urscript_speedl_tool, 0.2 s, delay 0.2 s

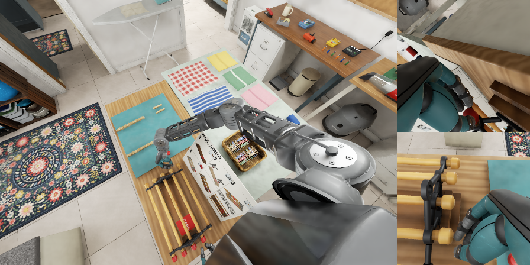R -169 793 152, 51 81 -29, -86 45 -24, 5, tips 15 37 124, 24 57 125, 6 57 125, -10 40 66. L 31 800 -235, -49 7 87, -80 -42 -42, 12, tips 15 -33 124, 24 -60 125, 7 -61 125, -10 -40 66. Base. Camera 1733, 0 91 42, 100 0 0

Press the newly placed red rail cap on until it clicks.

speedl(in_tool([0.000, 0.000, 0.000, 0.00, 0.00, 0.00]), a=5) # right
rq_move(241) # right
set_thumb([0.000, 0.000, 0.000]) # right
set_index([0.000, 0.000, 0.000]) # right
set_middle([0.000, 0.000, 0.000]) # right
set_ring([0.000, 0.000, 0.000]) # right
speedl(in_tool([-0.003, 0.000, 0.035, 0.00, 0.00, 0.00]), a=5) # left
rq_move(255) # left
set_thumb([0.012, -0.098, -0.041]) # left
set_index([-0.012, 0.050, -0.019]) # left
set_middle([-0.008, 0.049, -0.019]) # left
set_ring([0.000, 0.001, -0.020]) # left
set_base([0.000, 0.000, 0.00])
